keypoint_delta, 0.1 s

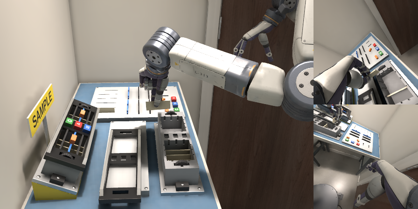R 360 332 1071, 9 98 -18, -97 13 20, 96, tips 15 -12 123, 21 106 124, 4 106 125, -13 107 122, -28 104 102. L 3 374 794, -10 99 4, 7 4 -100, 0, tips 15 -40 124, 24 -53 125, 7 -54 125, -10 -42 56, -22 -42 51. Base. Camera 470, 0 44 90, 100 -1 0

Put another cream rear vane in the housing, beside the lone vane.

R500500500500501500500500500 L532503473501500502501499502t501489496i498506497m499505498r500499500l501500500 B500500500
